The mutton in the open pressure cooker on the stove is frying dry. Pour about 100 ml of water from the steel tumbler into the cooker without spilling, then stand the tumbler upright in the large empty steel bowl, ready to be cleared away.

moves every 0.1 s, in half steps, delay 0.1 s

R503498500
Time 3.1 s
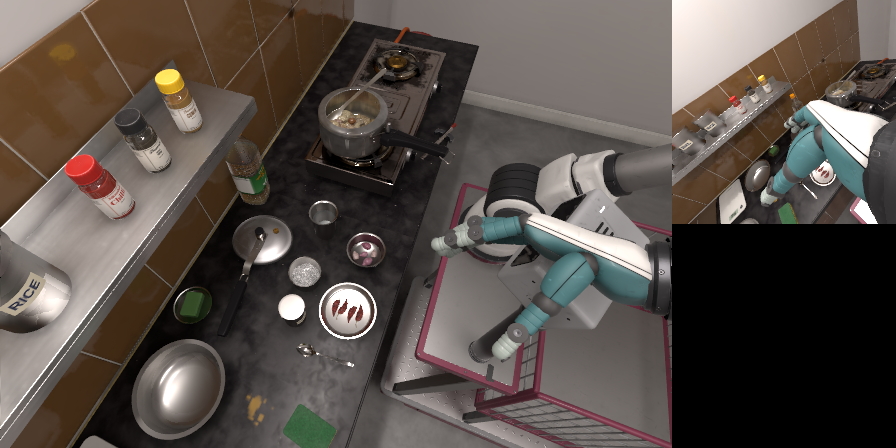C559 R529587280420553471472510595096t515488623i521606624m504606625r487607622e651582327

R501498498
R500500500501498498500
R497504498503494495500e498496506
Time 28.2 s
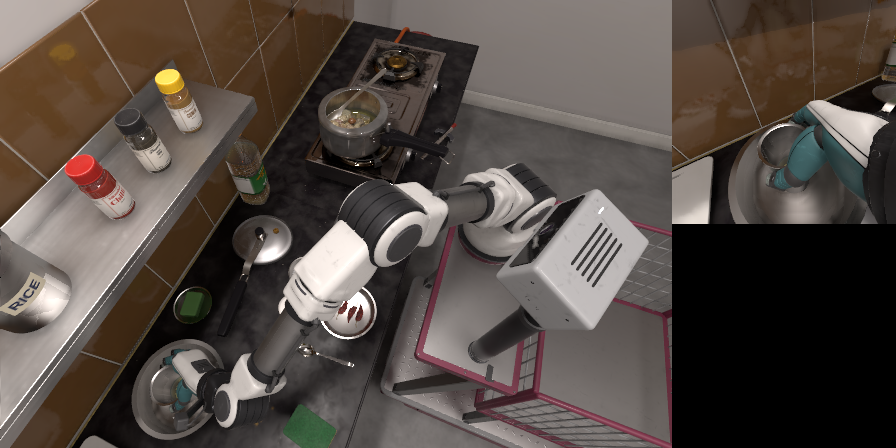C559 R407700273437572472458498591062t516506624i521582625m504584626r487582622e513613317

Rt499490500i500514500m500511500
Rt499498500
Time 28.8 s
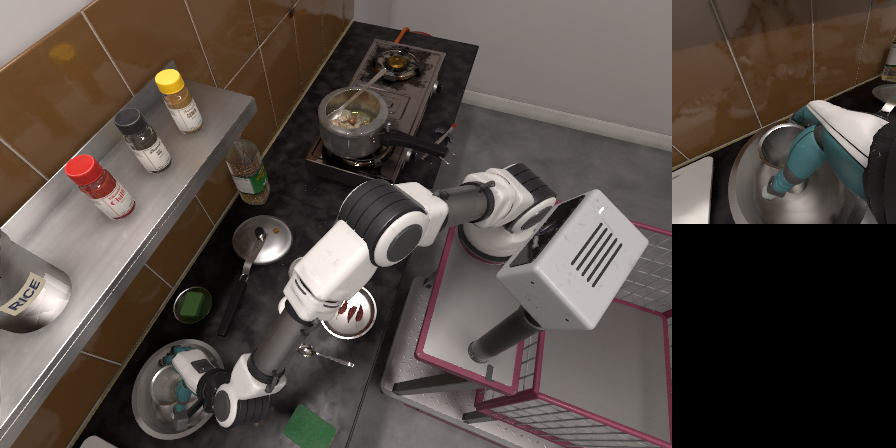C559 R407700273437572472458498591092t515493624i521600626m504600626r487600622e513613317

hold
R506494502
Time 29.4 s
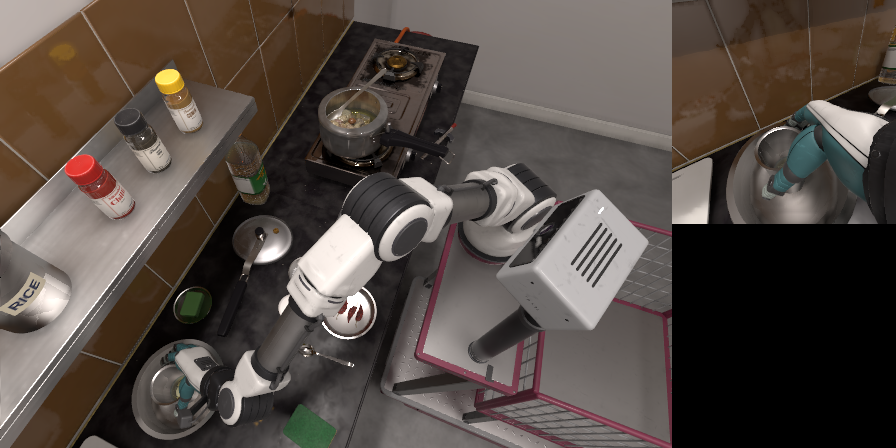C559 R410697274437572472458498591091t515494625i521599626m504600626r487600622e515609318

R559420527
R561418528
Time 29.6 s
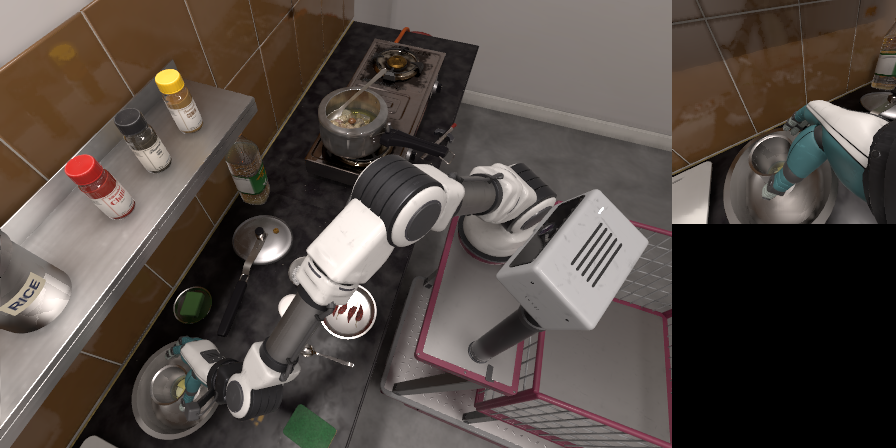C559 R415691276437572472458498591091t515494625i521599626m504600626r487600622e519602321

R554422523
R543438518
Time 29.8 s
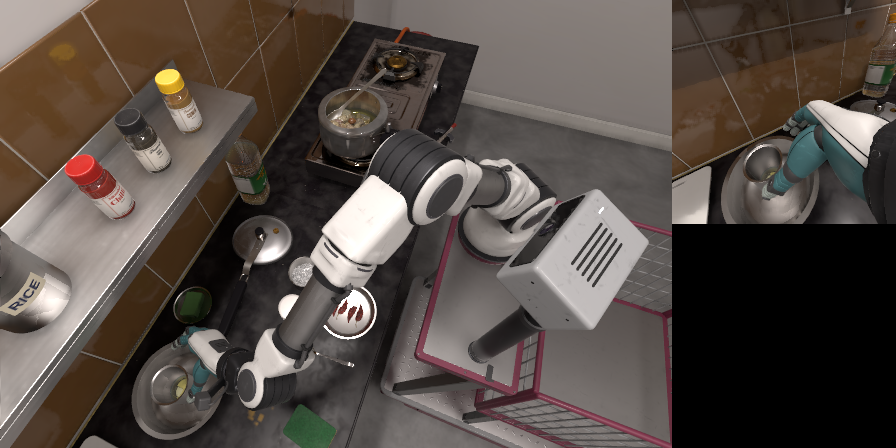C559 R422682279437572472458498591091t515494625i521599626m504600626r487600622e524594324

R525462510
hold
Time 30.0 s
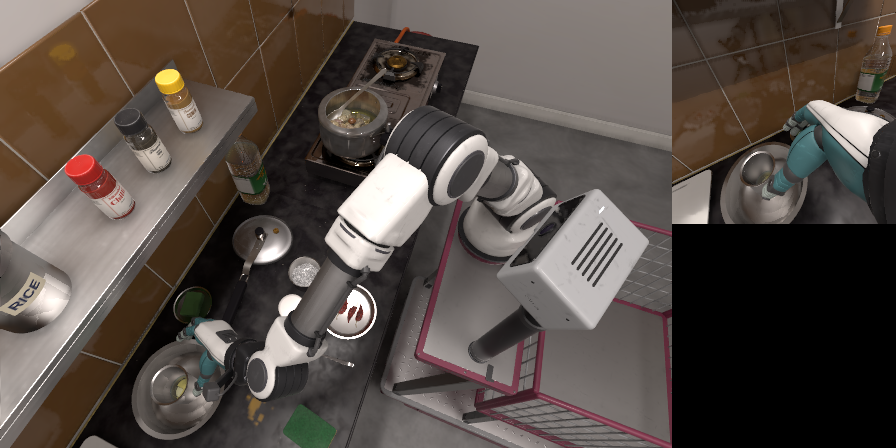C559 R426676281437572472458498591091t515494625i521599626m504600626r487600622e529588327

hold
hold
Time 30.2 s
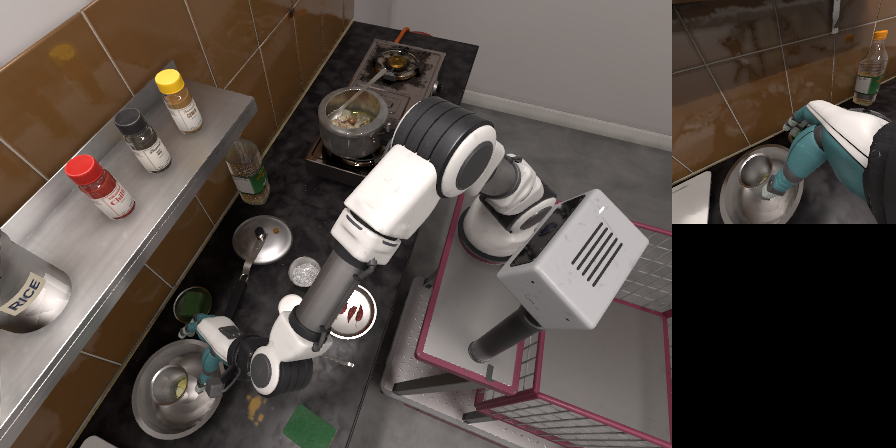C559 R427674282437572472458498591091t515494625i521599626m504600626r487600622e530587328

hold
hold
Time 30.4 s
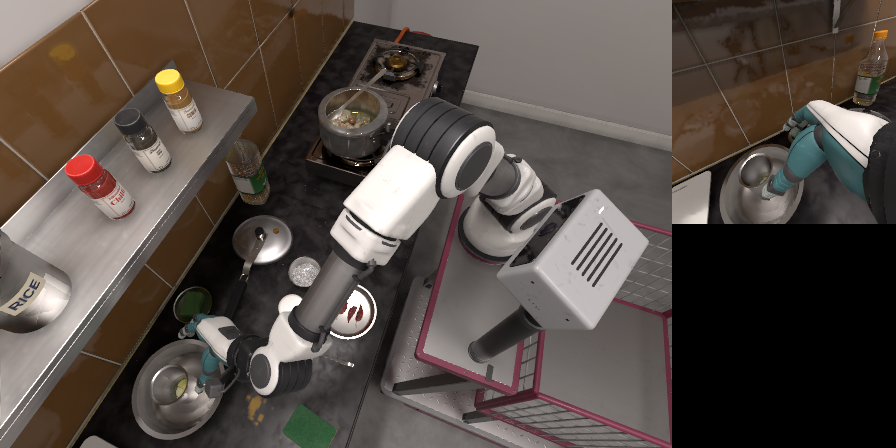C559 R427674282437572472458498591091t515494625i521599626m504600626r487600622e530587328

hold
hold
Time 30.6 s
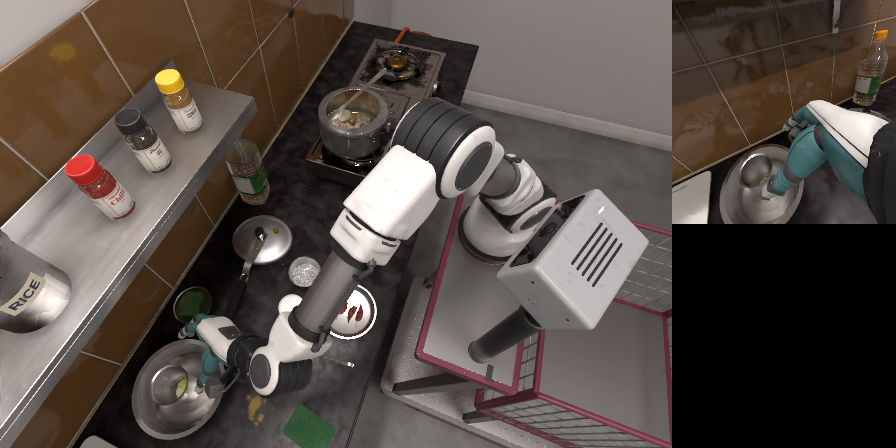C559 R427674282437572472458498591091t515494625i521599626m504600626r487600622e530587328

hold
hold
